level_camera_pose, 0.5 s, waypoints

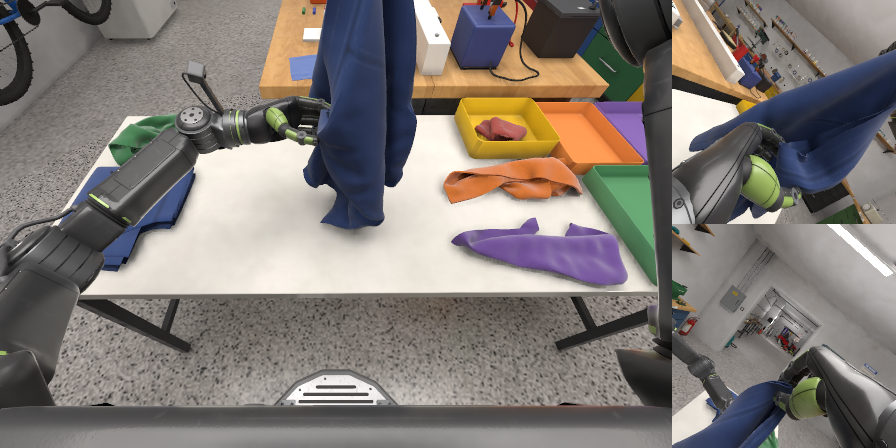R 34 0 446, -62 78 -8, -78 -62 -10, 0, tips 16 39 124, 20 55 125, 4 55 124, -13 50 122, -27 52 109. L -21 306 414, 85 0 -53, -53 -1 -85, 54, tips 15 -13 125, 21 -81 126, 4 -82 125, -13 -82 122, -27 -83 110. Base. Head 0 55. Camera 598, 0 82 57, 100 0 0
R509500361438578492422438490000t500500500i500500500m500500500r500500500l500500500 L495576353585500447447499415054t500500500i500500500m500500500r500500500l500500500 B500500500 E500500

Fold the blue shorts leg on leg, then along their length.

R509500361438578493422438490000t500513495i500494498m500498499 L494576354583500444444499417054t501500500m500501500l500499500 B501500500 E500497
